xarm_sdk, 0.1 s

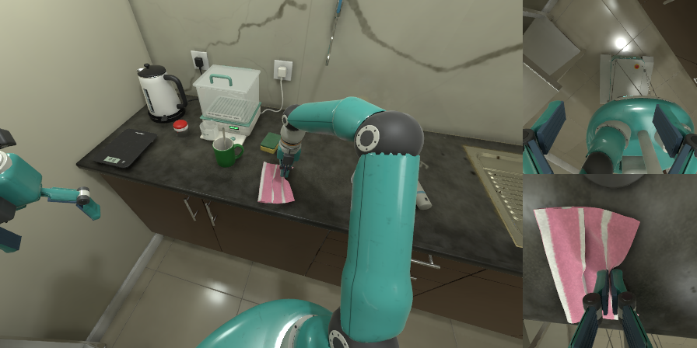R 521 -355 907, 3 3 -100, -60 -80 -5, 2. L 417 169 1167, 0 0 -100, 0 -100 0, 96. Camera 128 -38 1475, 57 -32 -76, -49 -87 0
right.set_servo_cartesian([521.0, -355.0, 907.4, -177.4, -0.2, -36.7])
right.set_gripper_position(19)
left.set_servo_cartesian([417.4, 168.7, 1167.3, 179.9, 0.0, 0.1])
left.set_gripper_position(850)

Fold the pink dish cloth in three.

right.set_servo_cartesian([530.6, -343.0, 914.1, -175.9, 0.0, -36.7])
right.set_gripper_position(0)
left.set_servo_cartesian([417.4, 168.7, 1167.2, 179.9, 0.0, 0.1])
